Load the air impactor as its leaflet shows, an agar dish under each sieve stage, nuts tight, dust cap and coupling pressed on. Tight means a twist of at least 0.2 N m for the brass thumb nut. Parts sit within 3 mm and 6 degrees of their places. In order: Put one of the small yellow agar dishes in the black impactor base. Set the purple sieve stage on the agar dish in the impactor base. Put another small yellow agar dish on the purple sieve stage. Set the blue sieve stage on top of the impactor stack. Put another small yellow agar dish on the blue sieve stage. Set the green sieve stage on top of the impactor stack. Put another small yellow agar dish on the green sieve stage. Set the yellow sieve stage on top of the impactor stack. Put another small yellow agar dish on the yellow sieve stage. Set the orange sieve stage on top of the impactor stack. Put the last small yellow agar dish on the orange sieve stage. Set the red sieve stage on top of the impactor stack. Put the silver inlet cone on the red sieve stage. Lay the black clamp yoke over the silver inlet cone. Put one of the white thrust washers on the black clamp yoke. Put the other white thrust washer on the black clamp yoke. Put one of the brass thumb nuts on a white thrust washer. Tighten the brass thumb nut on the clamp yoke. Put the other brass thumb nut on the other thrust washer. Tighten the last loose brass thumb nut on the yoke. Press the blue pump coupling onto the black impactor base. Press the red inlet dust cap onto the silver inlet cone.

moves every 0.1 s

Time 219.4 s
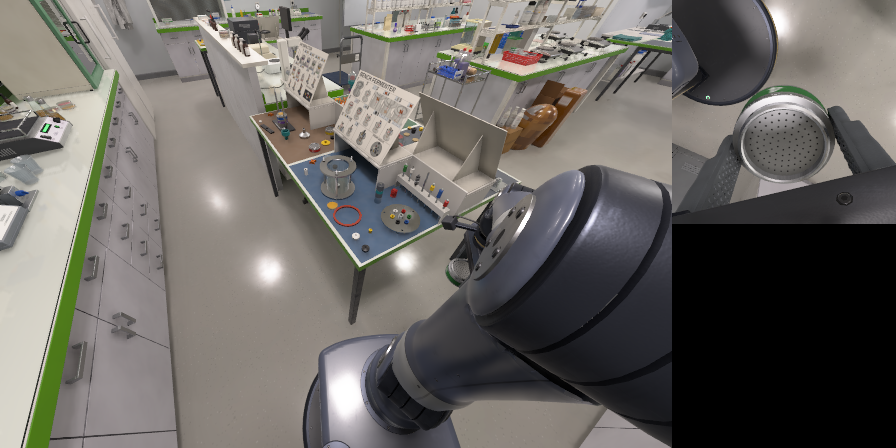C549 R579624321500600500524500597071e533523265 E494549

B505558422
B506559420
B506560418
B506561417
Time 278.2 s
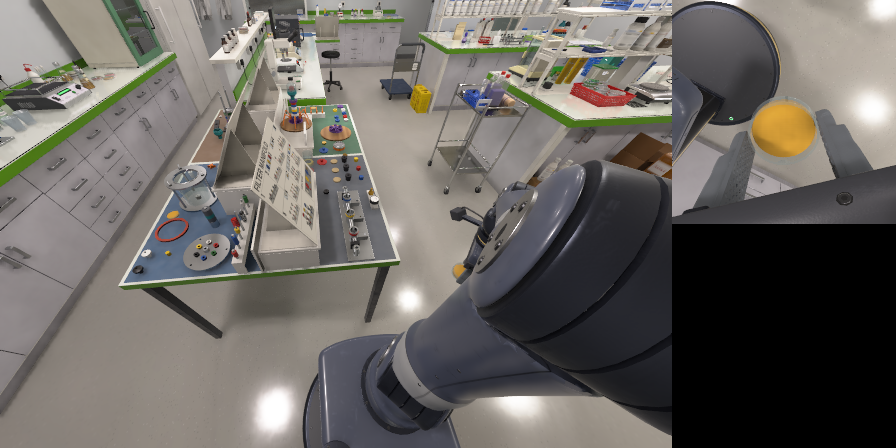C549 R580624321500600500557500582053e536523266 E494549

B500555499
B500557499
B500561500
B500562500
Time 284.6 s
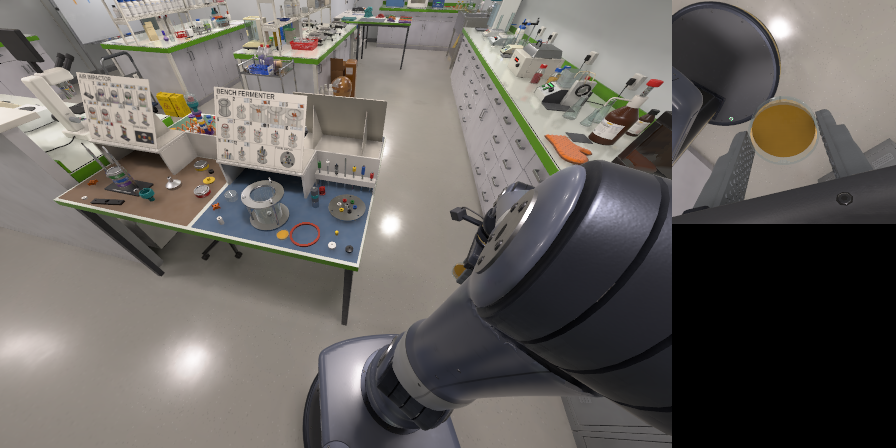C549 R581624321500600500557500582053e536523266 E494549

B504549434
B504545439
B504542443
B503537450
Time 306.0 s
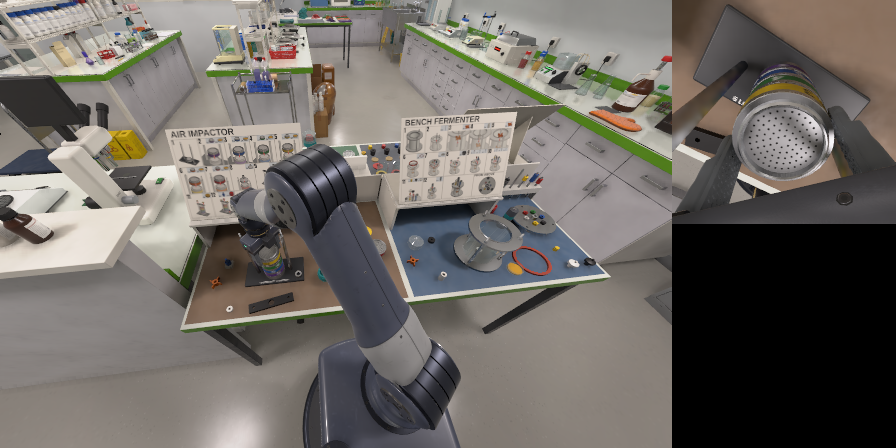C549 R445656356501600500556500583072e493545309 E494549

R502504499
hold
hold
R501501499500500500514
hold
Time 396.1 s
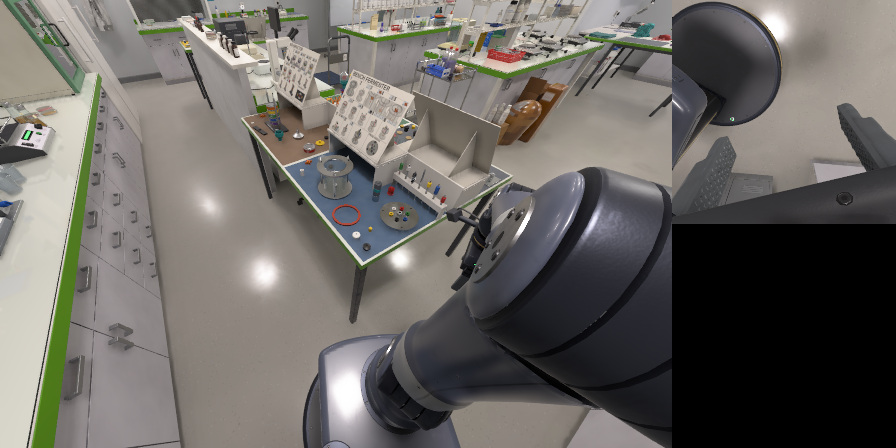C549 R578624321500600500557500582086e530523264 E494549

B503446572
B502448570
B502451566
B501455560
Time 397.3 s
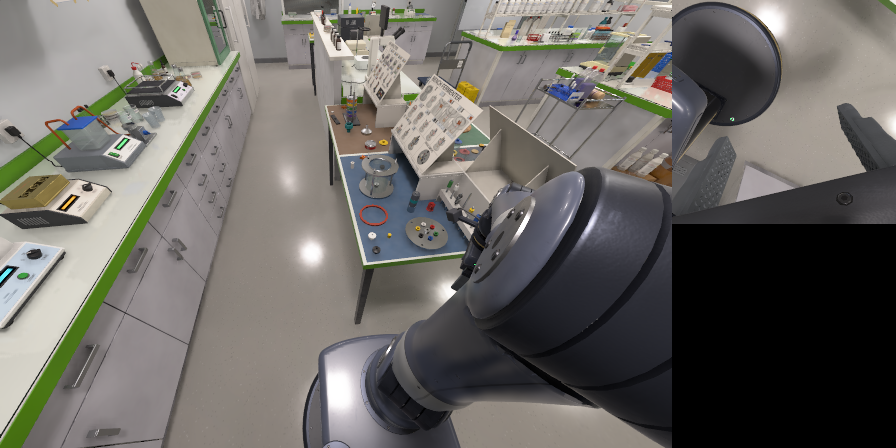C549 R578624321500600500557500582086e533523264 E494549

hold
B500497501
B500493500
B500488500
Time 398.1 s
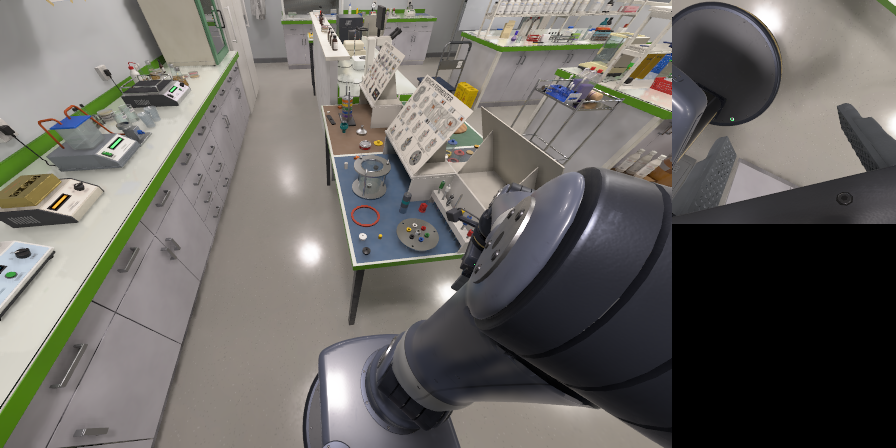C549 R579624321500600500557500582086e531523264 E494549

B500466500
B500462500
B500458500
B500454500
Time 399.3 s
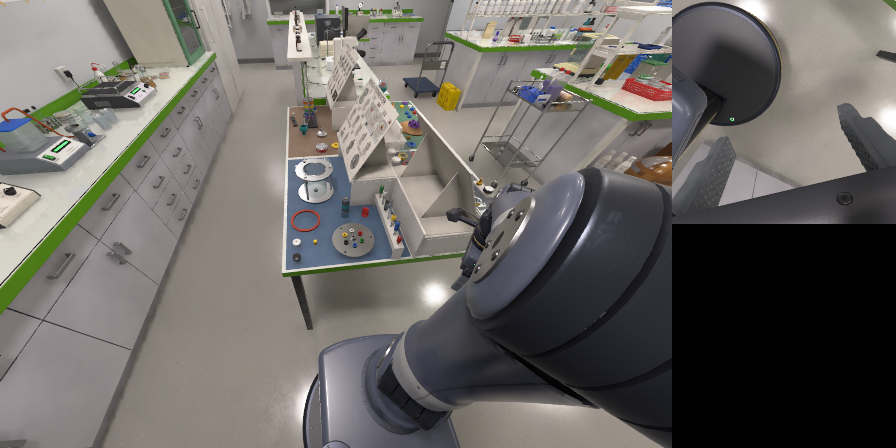C549 R579624321500600500557500582086e529523264 E494549

B500429499
B500428500
B500427500
B500425499
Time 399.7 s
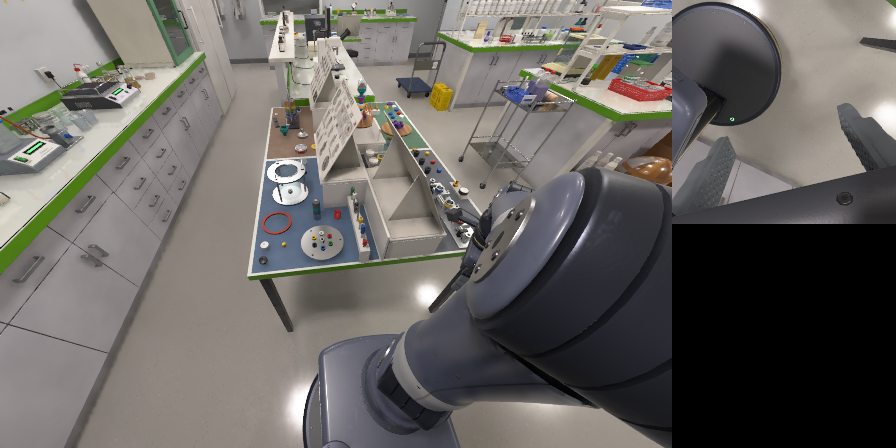C549 R579624321500600500557500582086e529523264 E494549

B500425499
B500425500
B500426500
B500426500
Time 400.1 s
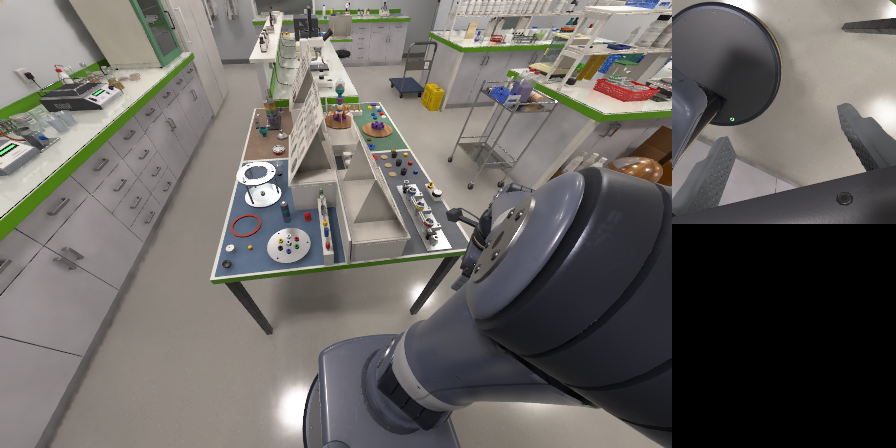C549 R578624321500600500557500582086e529523264 E494549

B500426499
B500426499
B500428500
B500430500
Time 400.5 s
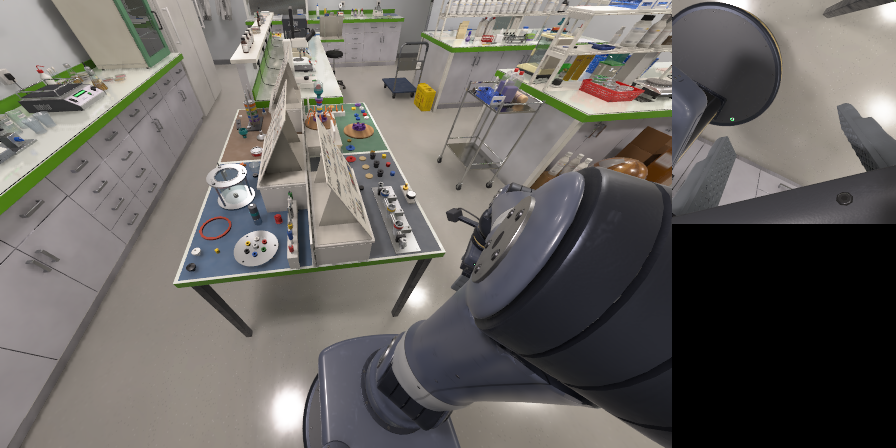C549 R578624321500600500557500582086e529523264 E494549

B500431499
B500432499
B500434500
B500438500
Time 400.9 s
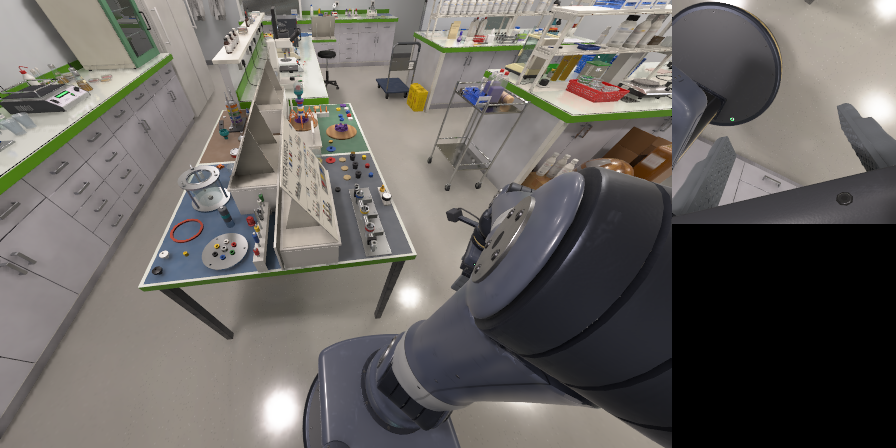C549 R578624321500600500557500582086e529523264 E494549

B500441500
B500445500
B500448500
B499450499
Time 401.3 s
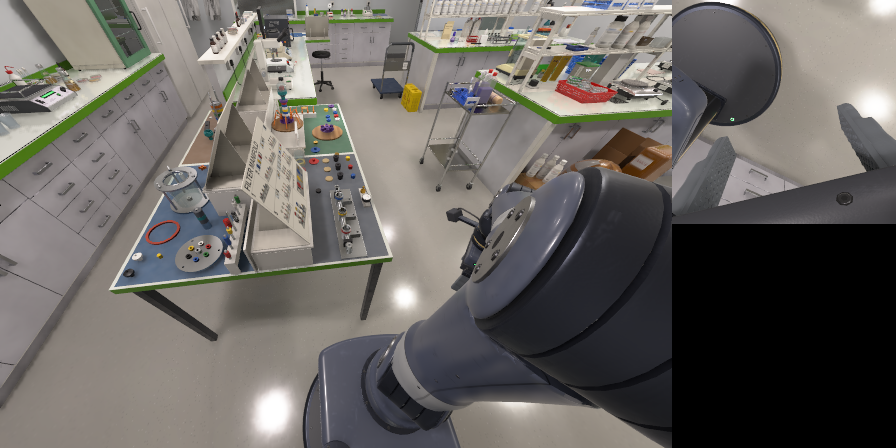C549 R578624321500600500557500582086e530523264 E494549

B499454499
B500458500
B501462500
B500466500
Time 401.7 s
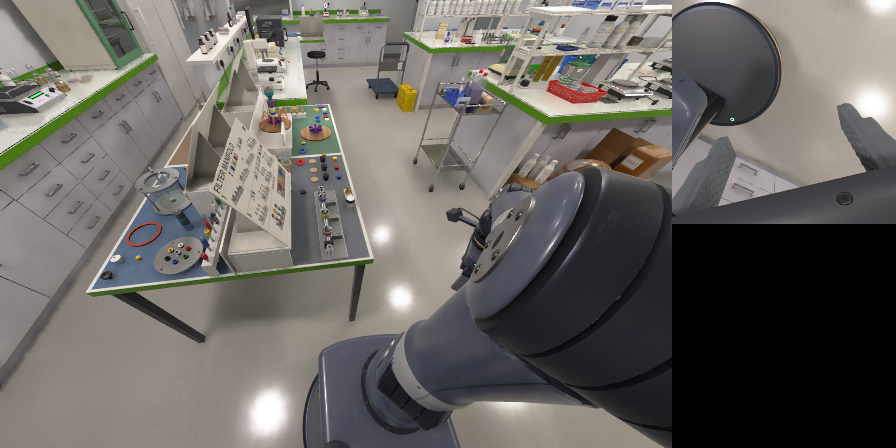C549 R578624321500600500557500582086e533523264 E494549

B500471500
B500475500
B500480500
B500484500
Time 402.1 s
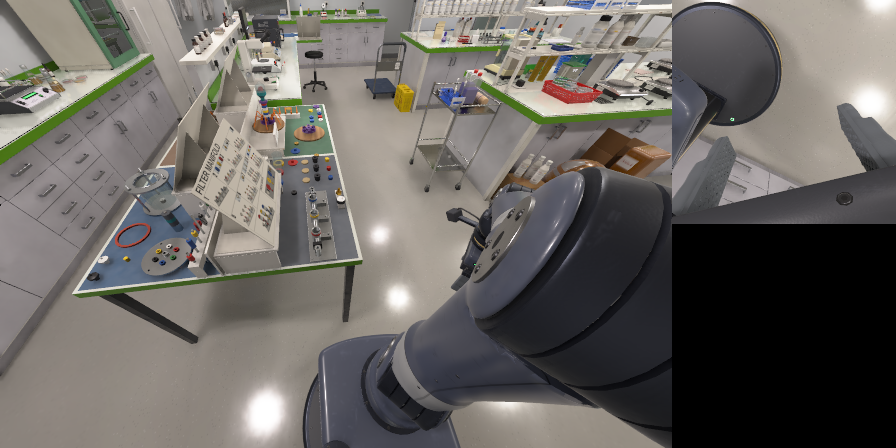C549 R578624321500600500557500582086e532523264 E494549

B500488500
B500493500
B500497500
B500497504
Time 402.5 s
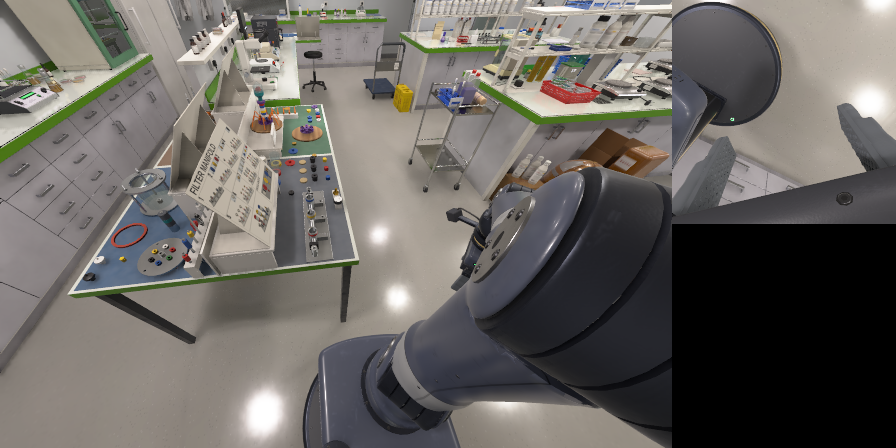C549 R578624321500600500557500582086e533523264 E494549

B500493511
B500487518
B501482524
B501477530
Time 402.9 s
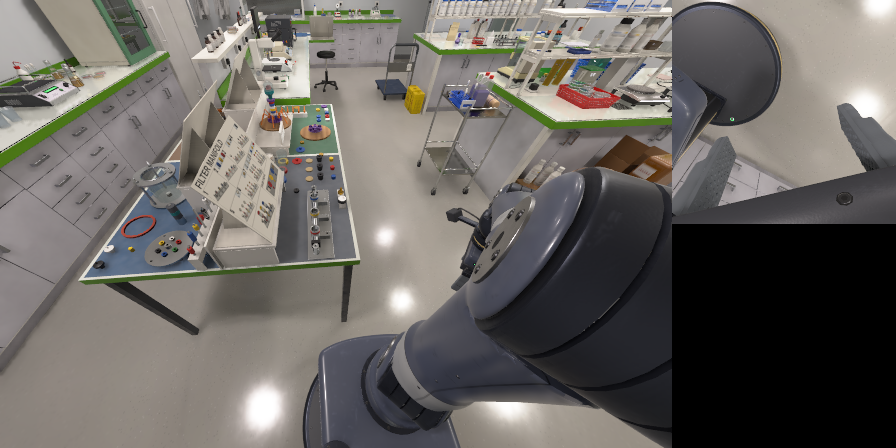C549 R579624321500600500557500582086e532523264 E494549

B502473537
B502468543
B503464549
B503460554
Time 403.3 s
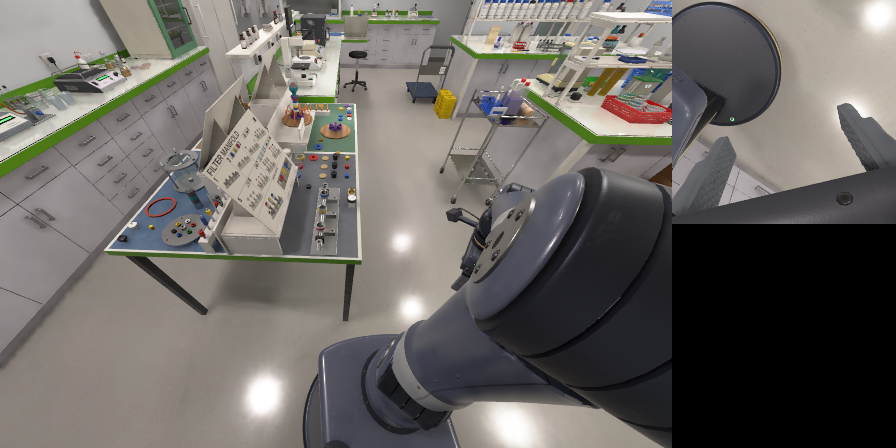C549 R578624321500600500557500582086e531523264 E494549

B503457559
B504452565
B504450568
B505447572
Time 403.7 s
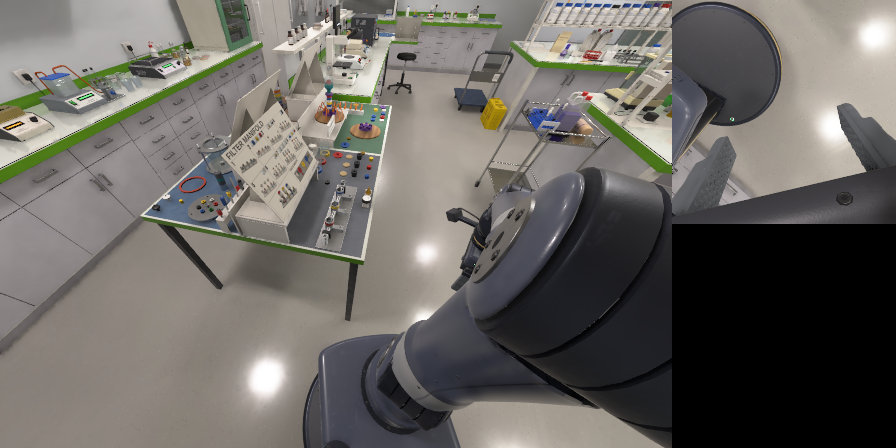C549 R579624321500600500557500582086e530523264 E494549

B505444576
B505443578
B506441582
B506440582
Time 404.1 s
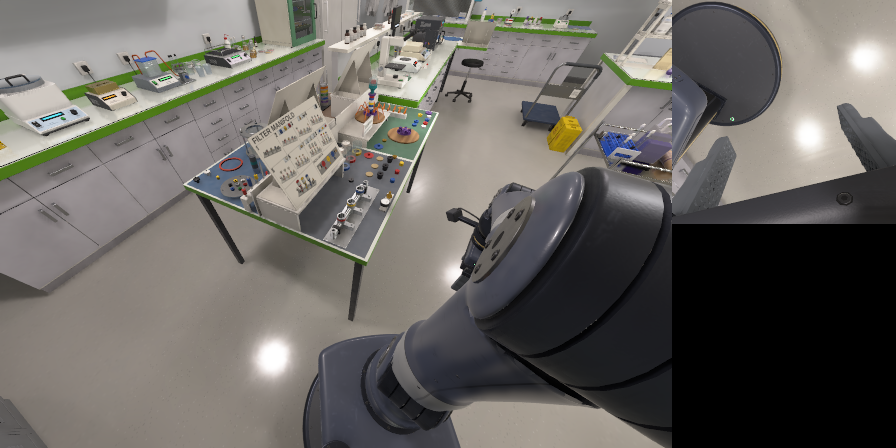C549 R579624321500600500557500582086e530523264 E494549

B506438584
B506438584
B507438585
B507439584
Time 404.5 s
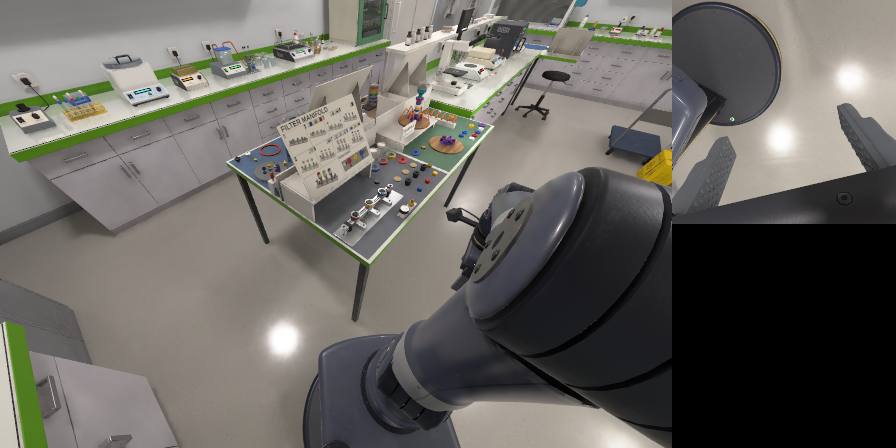C549 R578624321500600500557500582086e530523264 E494549

B506438585
B506439583
B505442579
B505443578
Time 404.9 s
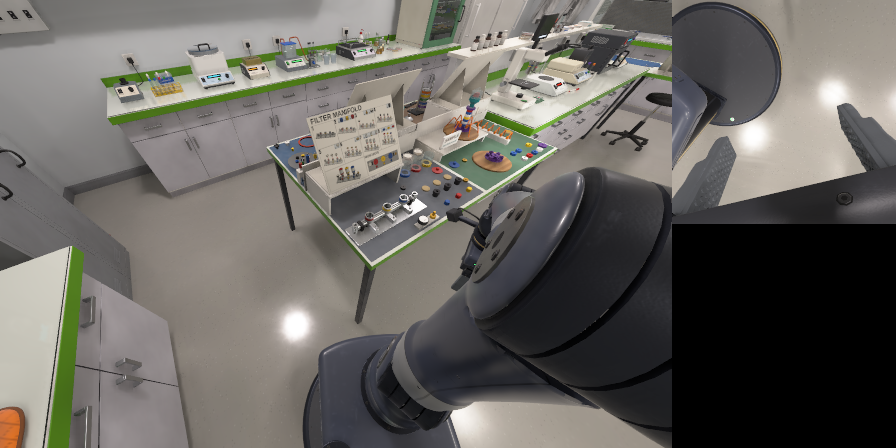C549 R578624321500600500557500582086e530523264 E494549

B505447573
B505448571
B504451567
B504455561
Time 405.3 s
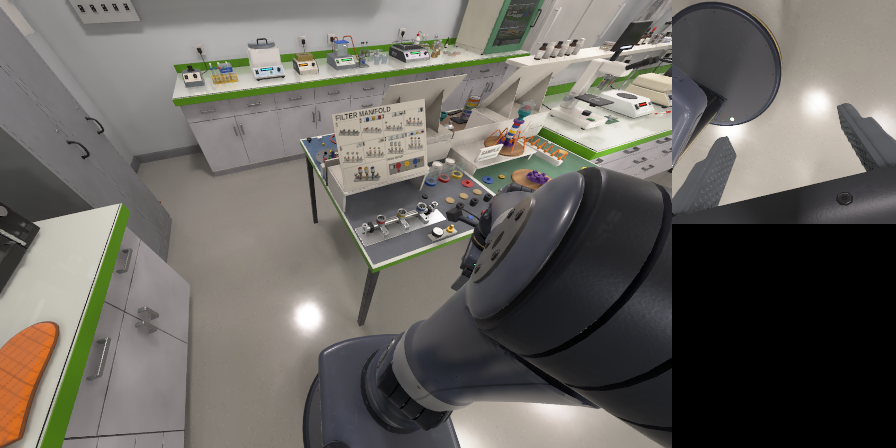C549 R578624321500600500557500582086e530523264 E494549

B503458557
B503462552
B502465547
B502470540
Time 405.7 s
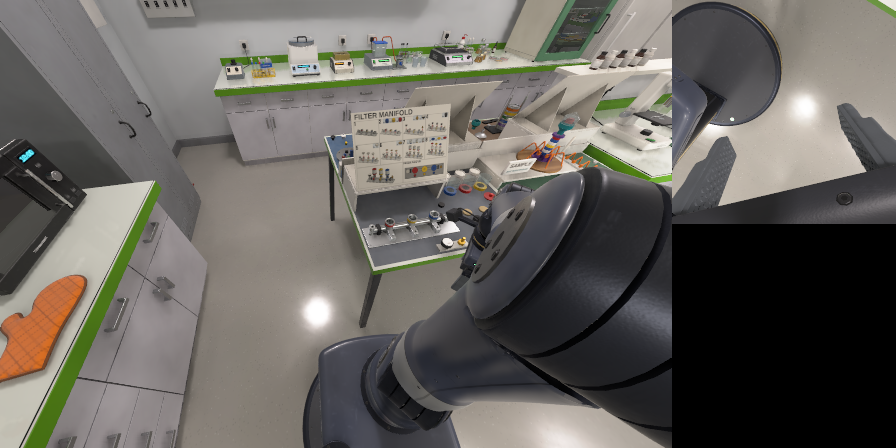C549 R578624321500600500557500582086e531523264 E494549

B501475535
B501479529
B501484522
B501489515
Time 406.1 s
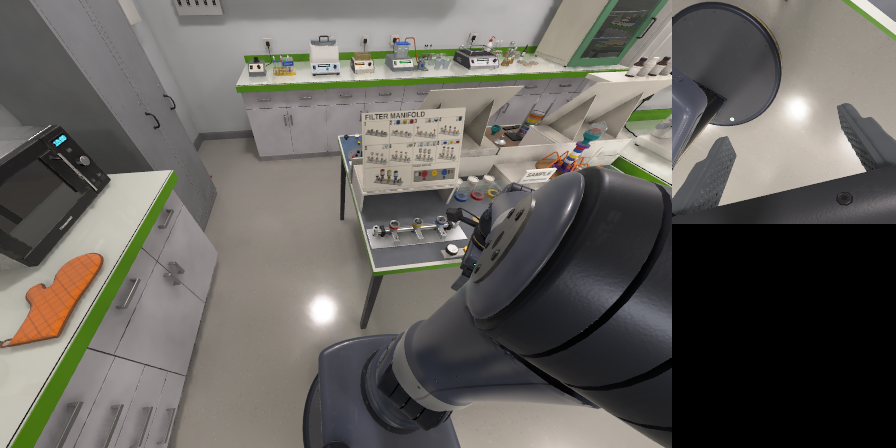C549 R578624321500600500557500582086e532523264 E494549

B500494508
hold
hold
hold
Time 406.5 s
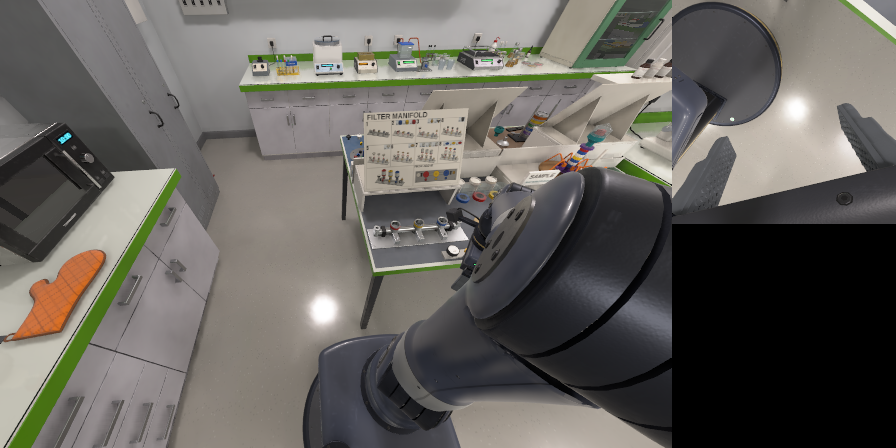C549 R579624321500600500557500582086e533523264 E494549

hold
hold
B500498500
B500495500
B501491500
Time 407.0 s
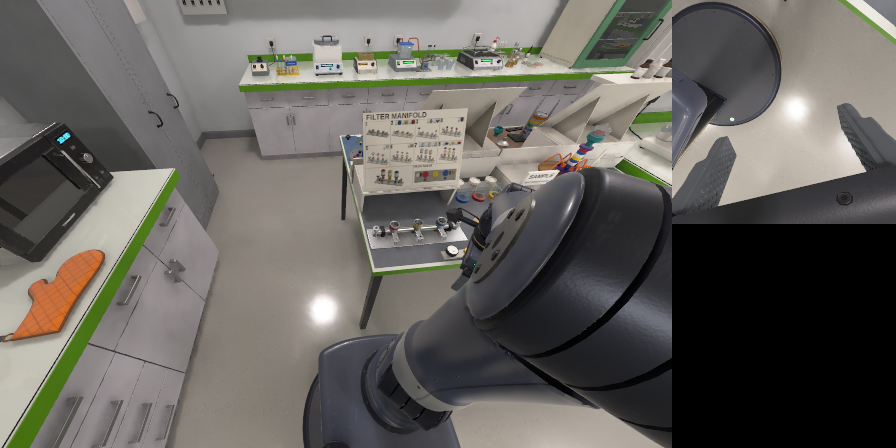C549 R579624321500600500557500582086e533523264 E494549

B501486500
B502482500
B502478501
B502474501
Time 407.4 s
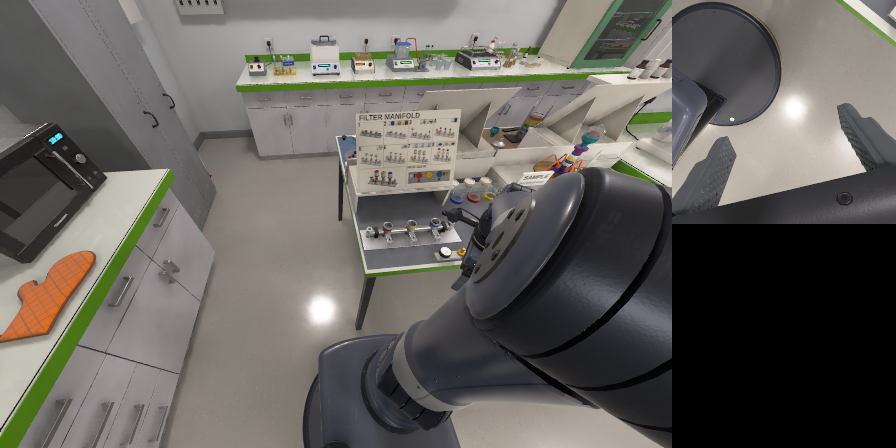C549 R579624321500600500557500582086e532523264 E494549

B502470500
B502467500
B503463501
B503459501
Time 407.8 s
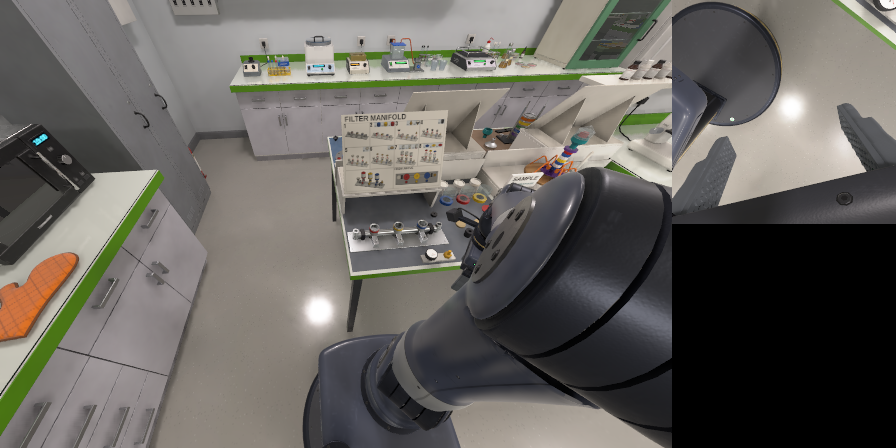C549 R579624321500600500557500582086e533523264 E494549

B503456501
B504453500
B504449500
B504446501
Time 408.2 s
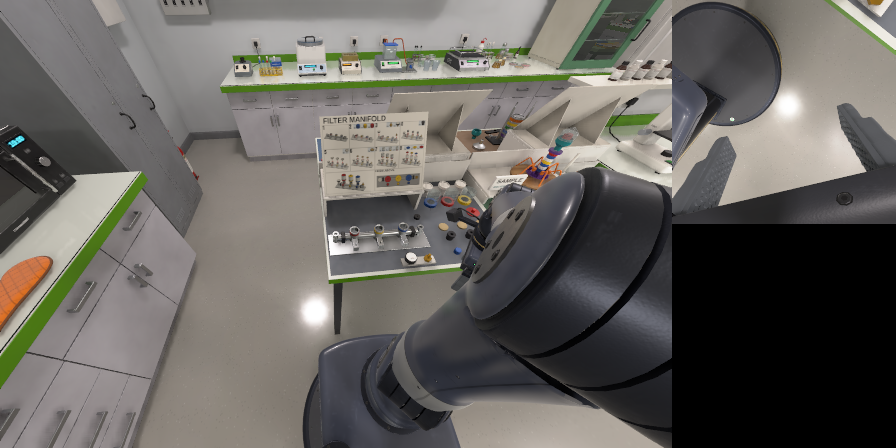C549 R578624321500600500557500582086e530523264 E494549

B504444501
B505440501
B505438501
B505436501
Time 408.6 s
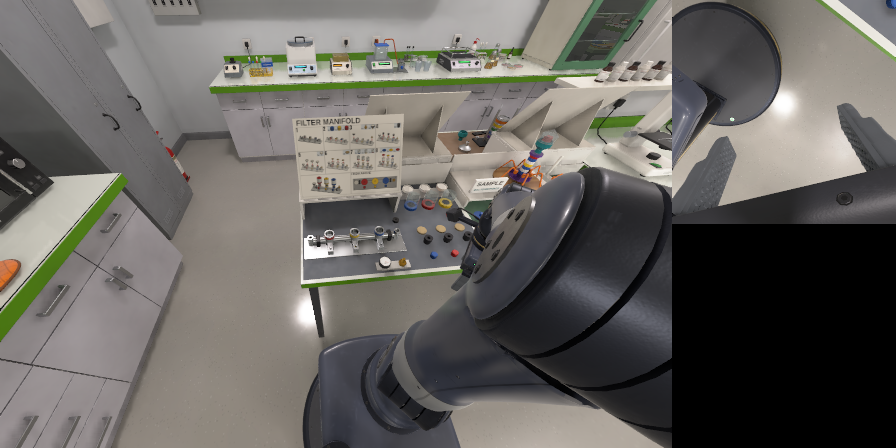C549 R578624321500600500557500582086e529523263 E494549

B505435501
B505433501
B505430501
B505428501
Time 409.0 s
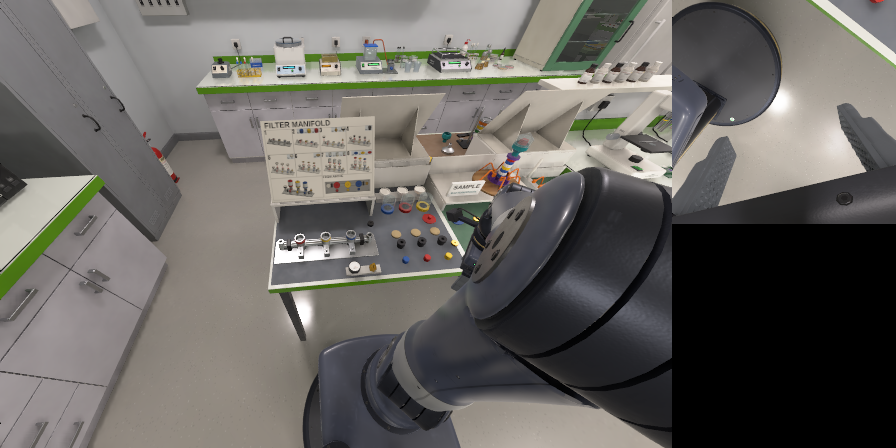C549 R579624321500600500557500582086e533523264 E494549

B506427501
B506426501
B506425501
B505426501
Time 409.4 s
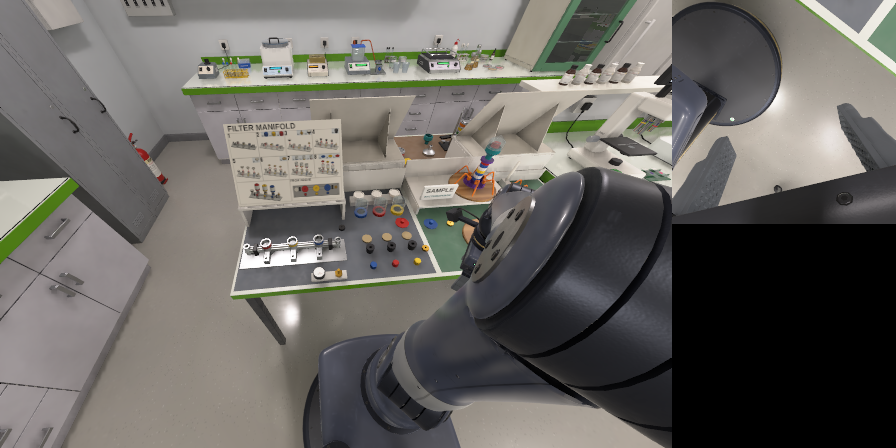C549 R578624321500600500557500582086e529523263 E494549

B506425501
B506424501
B506425501
B505425501
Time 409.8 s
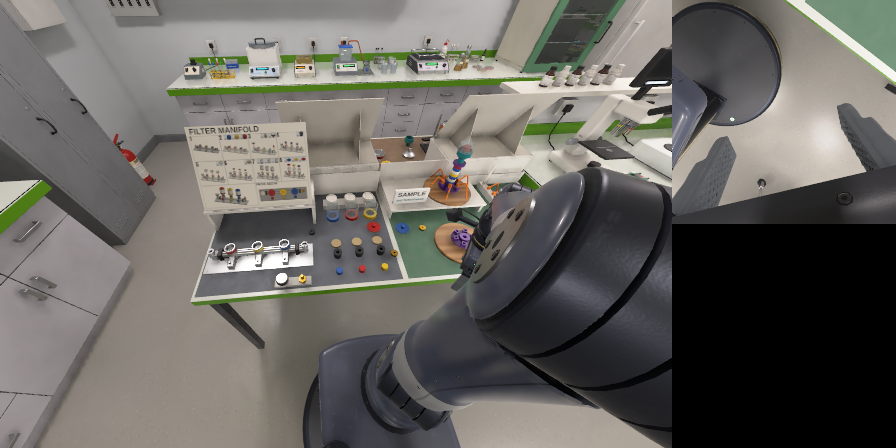C549 R578624321500600500557500582086e529523263 E494549

B506426501
B506426501
B506428501
B505428501
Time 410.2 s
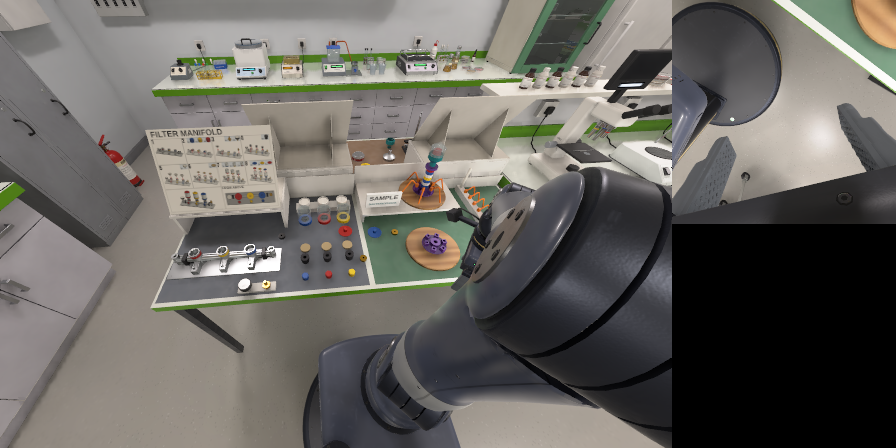C549 R579624321500600500557500582086e529523263 E494549

B505429501
B505431501
B505434501
B505435501
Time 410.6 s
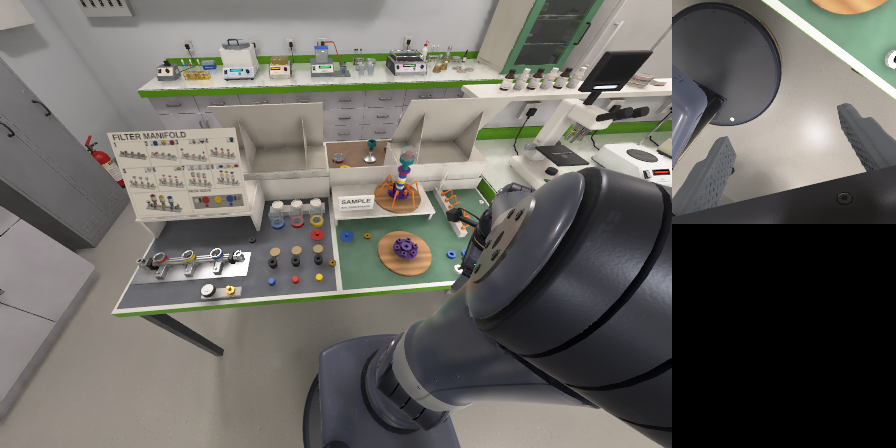C549 R578624321500600500557500582086e529523263 E494549

B505438501
B505441501
B504443501
B504446501
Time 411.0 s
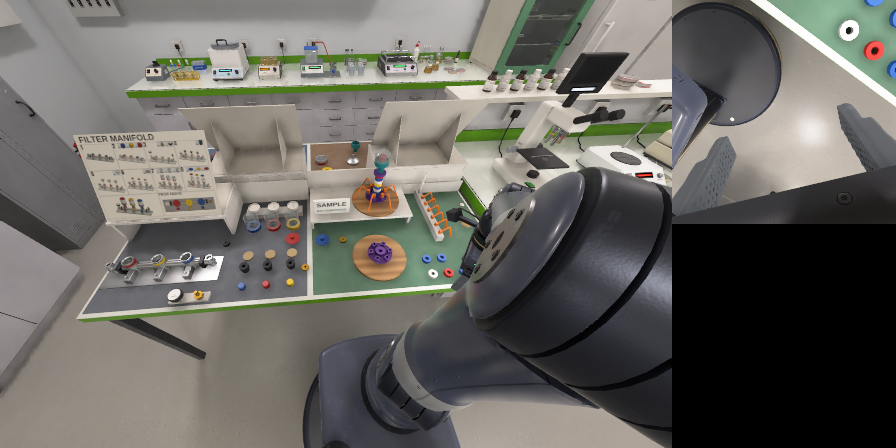C549 R578624321500600500557500582086e530523264 E494549

B504449501
B504452501
B503455500
B503459500
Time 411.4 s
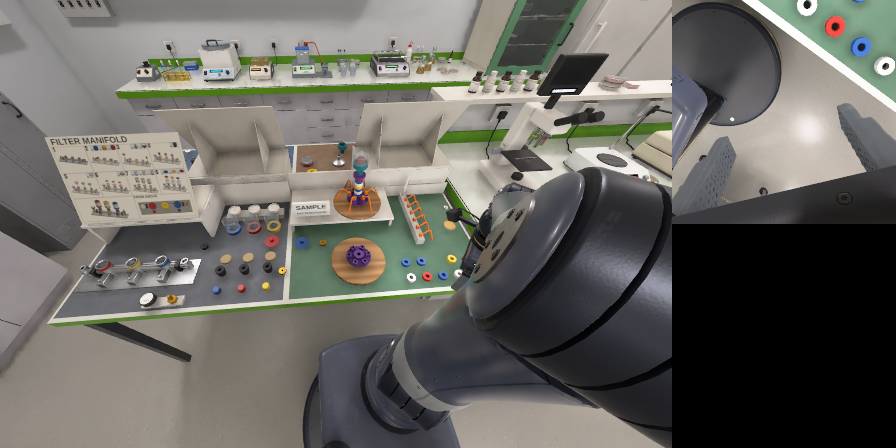C549 R578624321500600500557500582086e530523264 E494549

B503462501
B503465501
B502469500
B502474500
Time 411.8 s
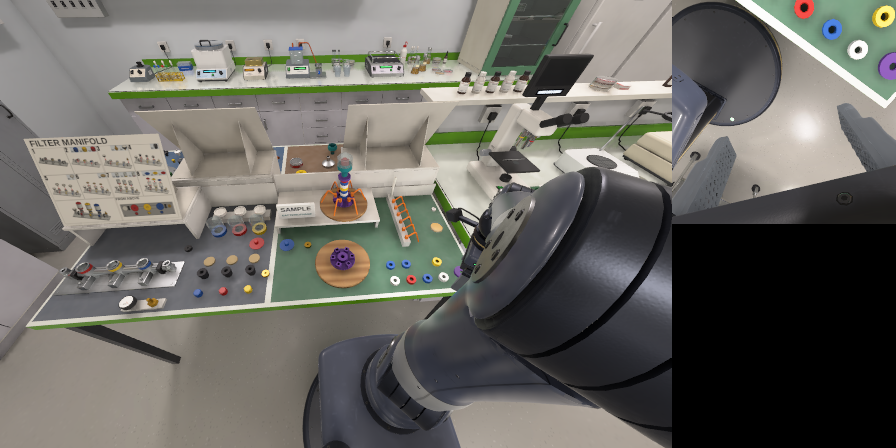C549 R578624321500600500557500582086e531523264 E494549

B502478501
B502481501
B501485500
B500490500
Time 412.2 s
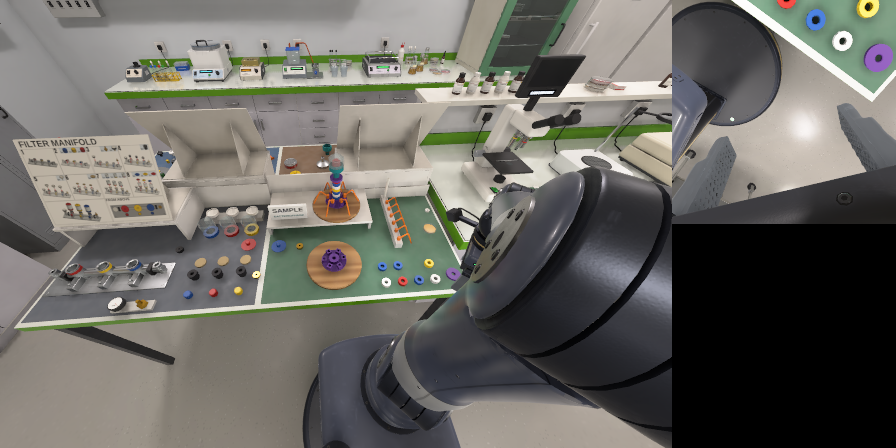C549 R578624321500600500557500582086e532523264 E494549

B500494500
hold
hold
hold
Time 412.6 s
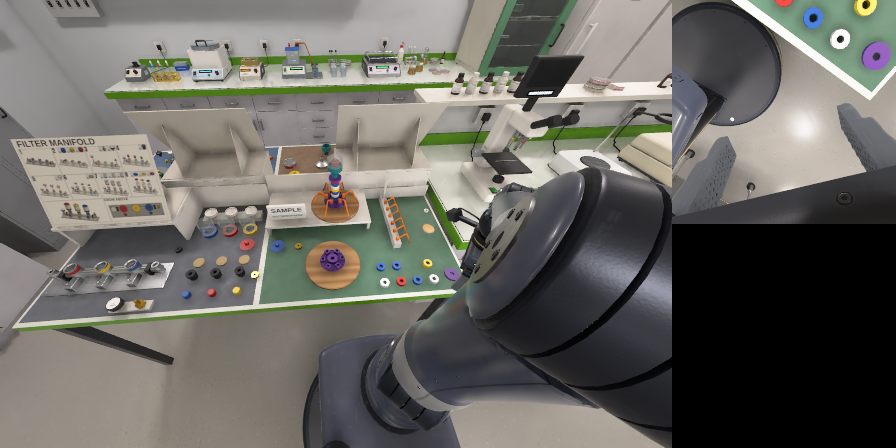C549 R579624321500600500557500582086e533523264 E494549

hold
R501501502
R504505511
R507510523
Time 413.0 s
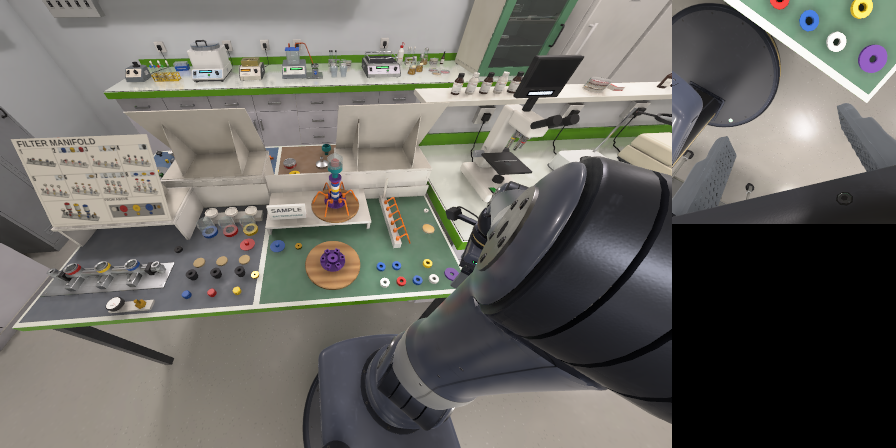C549 R580625324500600500557500582086e535523266 E494549

R510515536
R512518545500501500500
R512520549
R512521550501500500482
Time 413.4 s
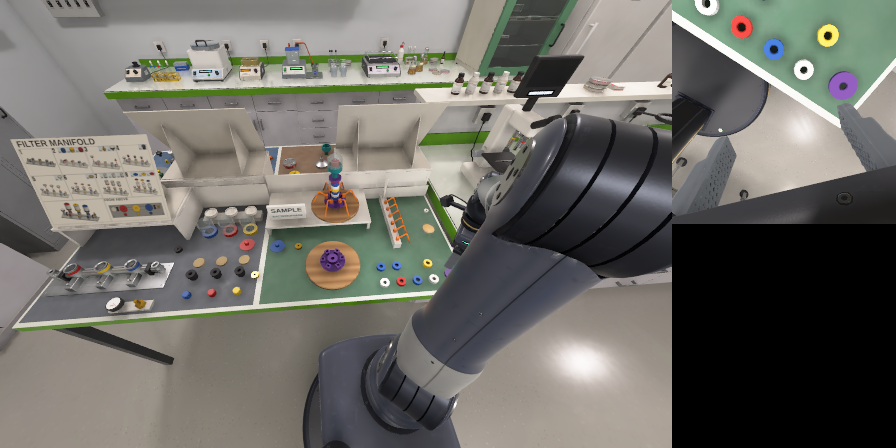C549 R584634343500600499557501582086e546525283 E494549

R511521549501500500500
R511520548
R512519548501501500500
R513519549
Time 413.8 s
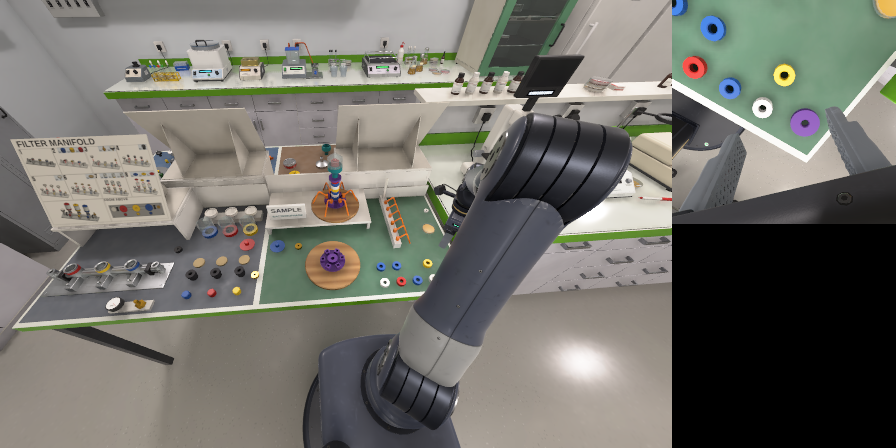C549 R590642365500600500558501581068e555533303 E494549

R512520547
R512521547
R512519547
R513518546500501499500
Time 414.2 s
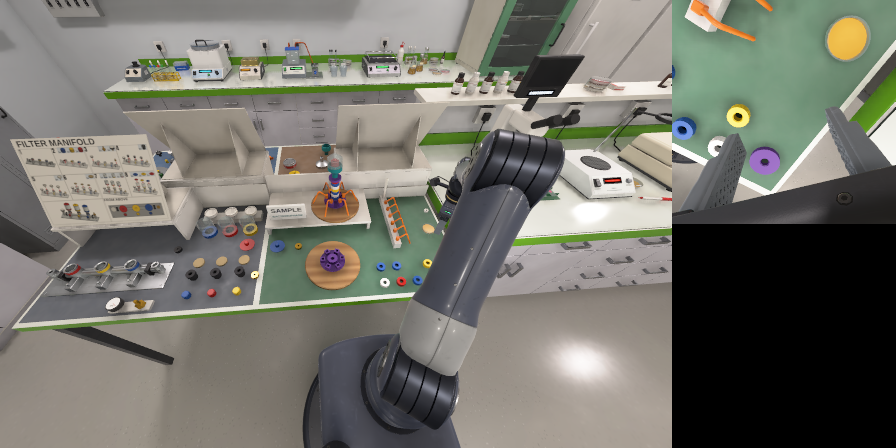C549 R595651385500600500558501581068e562545320 E494549

R514520546
R513523546501501500500
R510527540
R507532531
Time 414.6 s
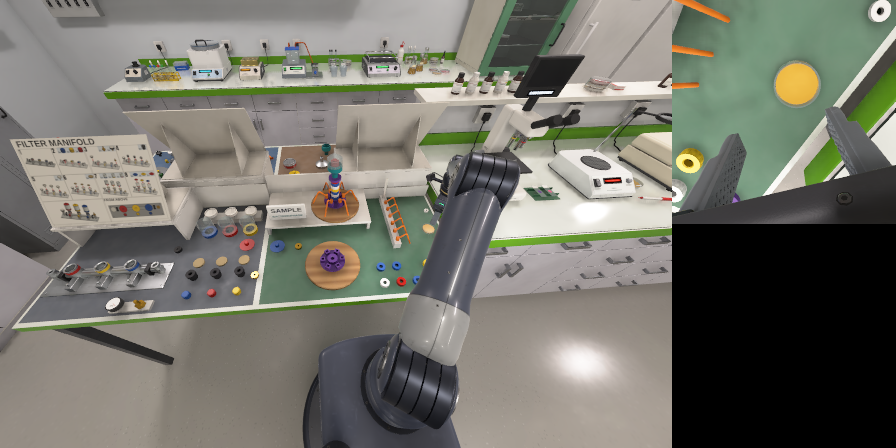C549 R600663404500600499559501580068e567563335 E494549

R503529518
R501522507
R500510501
R500502499
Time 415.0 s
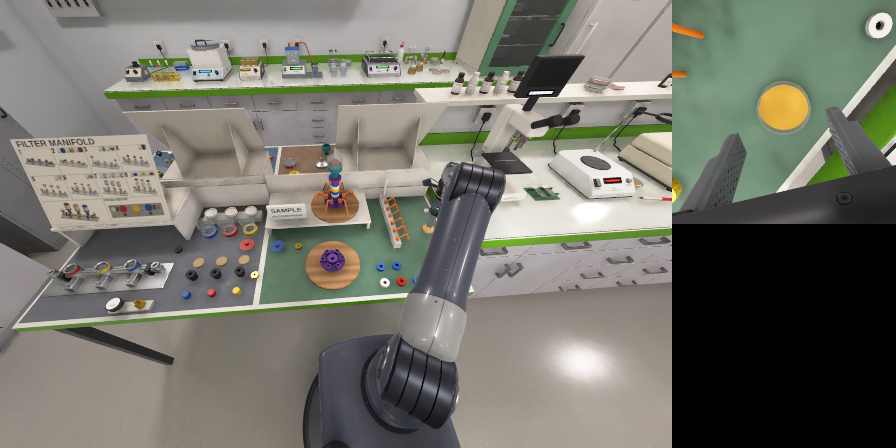C549 R600671407500600500559500580068e569572340 E494549

hold
R500499499
hold
hold
R500498498
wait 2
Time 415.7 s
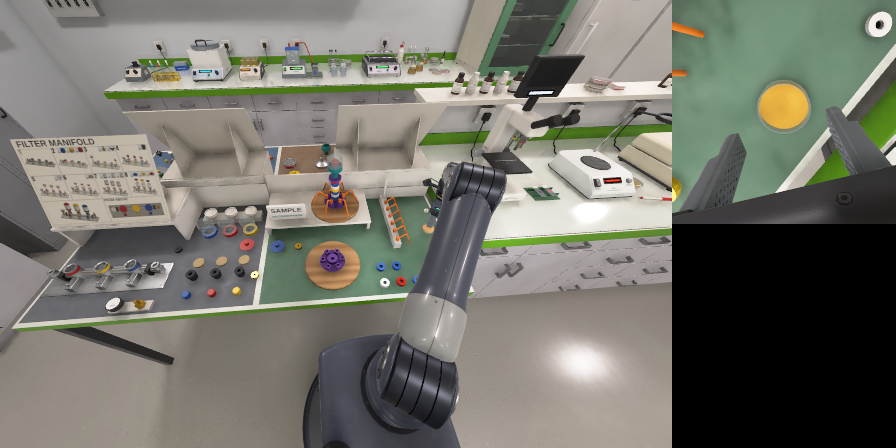C549 R601671407500600500559500580068e569571339 E494549

hold
R500509498
R500519498
R501522499
R501519500
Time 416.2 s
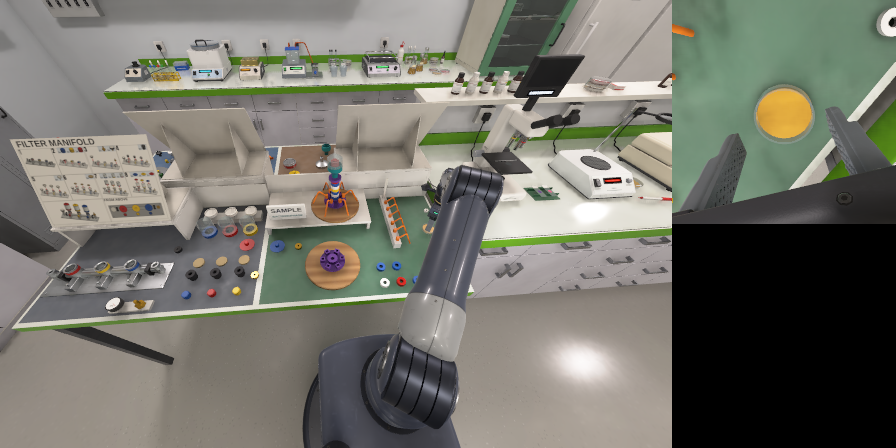C549 R601677407500600500559500581068e570575341 E494549

R500517500
R500514500
R500508499
hold
